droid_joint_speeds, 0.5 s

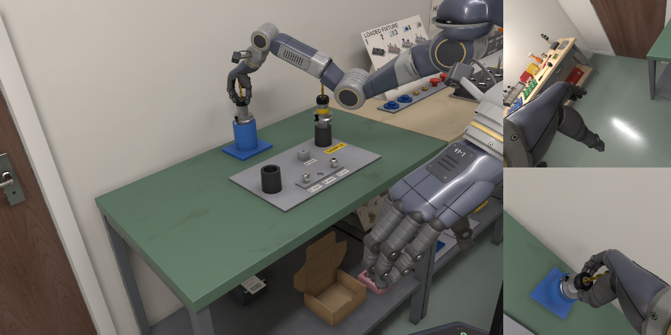R joints 54 66 -17 52 8 -80 15, 522 -669 189, 0 0 -100, 57 -82 -1, 33, tips 14 22 124, 24 70 125, 6 71 125, -10 40 64, -21 39 57. L joints 44 70 -28 98 46 -116 13, 504 319 328, 0 0 -100, -100 0 0, 96, tips 15 12 123, 21 -106 124, 4 -106 125, -13 -107 122, -28 -104 102. Torso joints 630. Base. Camera 743 646 660, -15 -86 -48, -97 22 -9

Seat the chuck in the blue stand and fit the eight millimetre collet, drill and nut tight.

[-0.39, 0.40, -0.06, -0.83, -0.73, -0.39, 1.74, 0.80, -0.007, -0.053, 0.021, 0.004, 0.027, 0.007, 0.002, 0.023, 0.009, 0.000, 0.000, -0.005, 0.001, 0.000, -0.003, 0.00, 0.00, 0.00, 0.01, 0.00, -0.01, 0.00, 0.00, 0.000, 0.000, 0.000, 0.000, 0.000, 0.000, 0.000, 0.000, 0.000, 0.000, 0.000, 0.000, 0.000, 0.000, 0.000, 0.000, 0.000, 0.000, 0.000]
